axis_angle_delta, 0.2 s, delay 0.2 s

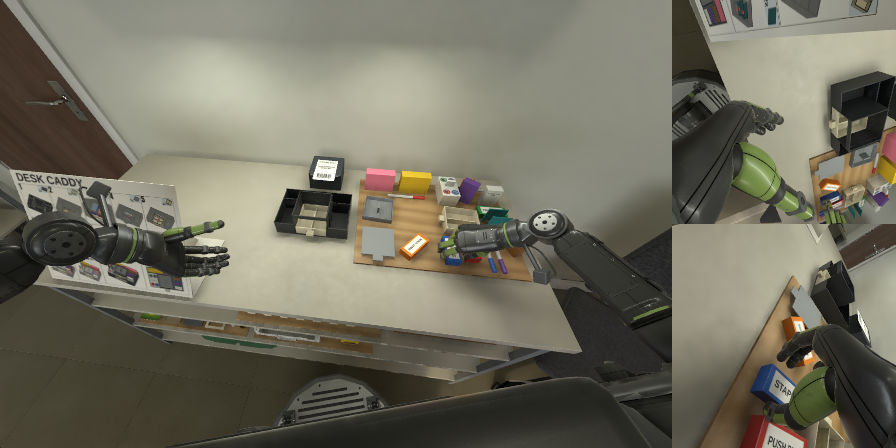R 412 -396 43, 28 -2 -96, 24 97 5, 52, tips 15 14 124, 24 80 126, 6 80 125, -10 40 66, -21 40 59. L 427 191 206, 28 -93 -24, -11 -28 95, 96, tips 15 12 123, 21 -106 124, 4 -106 125, -13 -107 122, -28 -104 102. Base. Head -8 50. Camera 98 -11 617, 63 -9 -77, -14 -99 0

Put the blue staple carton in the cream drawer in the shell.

right position: 0.0 -0.1 -1.3; rotation: -0.66 -0.75 -0.07 0.2; thumb: 0.0 0.0 0.0; index: 0.0 0.0 0.0; middle: 0.0 0.0 0.0; ring: 0.0 0.0 0.0; little: 0.0 0.0 0.0
left position: 0.0 0.0 0.0
base: 0.0 0.0 0.0
head: 0.0 -0.1
